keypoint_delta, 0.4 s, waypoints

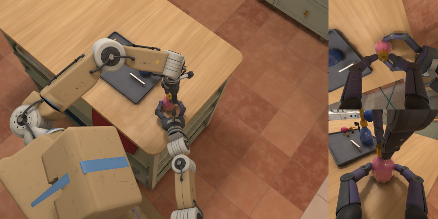R 84 1260 590, -13 34 93, 99 1 13, 47, tips 0 -32 146, 0 31 146. L 81 1204 595, 0 100 -1, 40 -1 -92, 22, tips 0 20 146, 0 -19 146. Base. Camera 1298, 5 91 41, 100 -5 0

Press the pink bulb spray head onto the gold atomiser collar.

R500500500514500501485500498t500517495i500475493 L455453530523499512511497521t500503500i500496500 B500500500
